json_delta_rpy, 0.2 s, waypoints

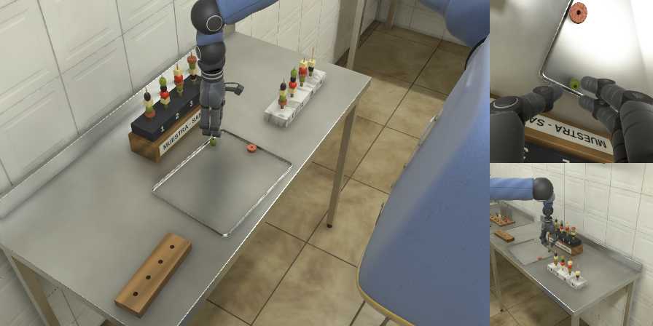R 778 -225 76, 0 0 -100, -39 92 0, 22, tips 0 -23 176, 15 22 178, -15 21 178. Base. Camera 46 667 1070, 41 -58 -71, -82 -58 0

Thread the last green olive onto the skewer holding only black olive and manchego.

{"arm": {"position": {"x": 2.1, "y": 12.1, "z": -6.3}, "rotation": {"roll": 0.4, "pitch": -0.3, "yaw": -3.8}, "thumb": {"thumb_x": 0.0, "thumb_y": -0.2, "thumb_z": 0.1}, "index": {"index_x": 0.0, "index_y": 0.3, "index_z": 0.1}, "middle": {"middle_x": 0.0, "middle_y": -0.1, "middle_z": 0.0}}, "base": {"forward": 0.1, "left": 0.0, "turn_left": 0.0}}
